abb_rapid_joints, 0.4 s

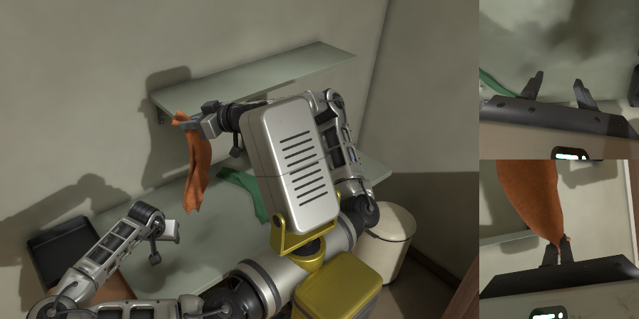R joints 129 24 -75 108 -109 80 -110, 432 22 391, 86 35 -38, -38 92 0, 6. L joints 112 62 -102 129 -86 64 -156, 397 151 80, 31 -34 -89, 69 72 -4, 60. Torso joints 223. Base. Camera -303 468 917, 61 -52 -60, -65 -76 0
T_ROB_R: MoveAbsJ [128.5,24.3,-74.7,108.4,-109.0,80.0,-110.0], vmax, fine, tool0;
T_ROB_R: g_MoveTo 6.4;
T_ROB_L: MoveAbsJ [112.5,62.0,-102.2,128.8,-85.9,63.6,-155.7], vmax, fine, tool0;
T_ROB_L: g_MoveTo 59.9;
Set_torso [222.8];
Set_base [0.0,0.0,0.0];

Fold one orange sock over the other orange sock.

T_ROB_R: MoveAbsJ [128.5,24.2,-74.8,108.5,-109.1,80.1,-109.9], vmax, fine, tool0;
T_ROB_R: g_MoveTo 4.5;
T_ROB_L: MoveAbsJ [96.2,66.0,-92.9,131.1,-99.1,45.8,-155.2], vmax, fine, tool0;
